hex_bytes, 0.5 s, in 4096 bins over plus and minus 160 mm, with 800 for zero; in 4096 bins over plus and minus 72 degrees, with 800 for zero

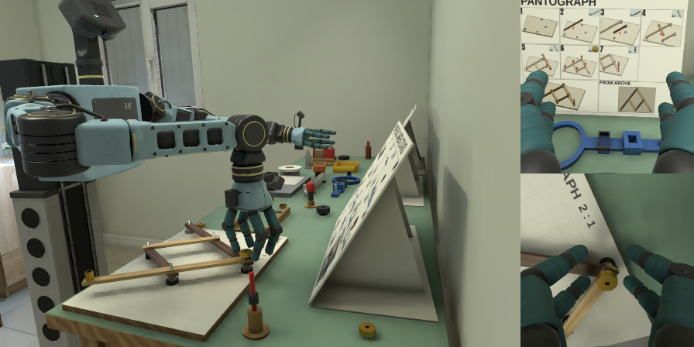R -30 282 681, 0 100 0, 70 0 -72, 36, tips 19 -26 131, 19 26 131, -19 26 131, -19 -27 131. L 238 161 1337, 93 13 -35, -35 0 -94, 112, tips 19 66 131, 19 -66 131, -19 -66 131, -19 66 131. Base. Camera 326, -1 20 98, 100 5 0

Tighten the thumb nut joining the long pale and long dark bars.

7BC7517F08078002F2AD5800800800800800800800800800800800800800800800800800800000800800800800800800800800800800800800800800800
